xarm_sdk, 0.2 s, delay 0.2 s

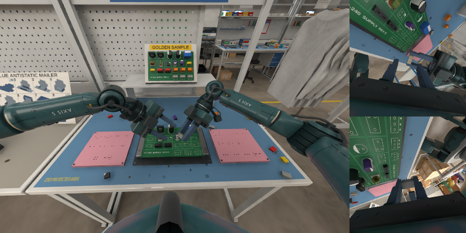R 423 -45 135, -43 57 -70, -90 -36 25, 29. L 414 12 172, 9 -69 -72, 51 -59 63, 47. Base. Camera 115 -3 480, 78 -2 -63, -3 -100 0
right.set_servo_cartesian([423.4, -44.9, 135.2, 160.1, 41.9, -81.7])
right.set_gripper_position(222)
left.set_servo_cartesian([414.4, 11.6, 171.9, 139.0, 17.6, 26.5])
left.set_gripper_position(361)
base.move(0.0, 0.0, 0.0)

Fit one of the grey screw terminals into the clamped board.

right.set_servo_cartesian([423.7, -44.7, 135.7, 160.1, 41.9, -81.6])
right.set_gripper_position(0)
left.set_servo_cartesian([416.1, -2.0, 170.2, 136.1, 15.2, 22.1])
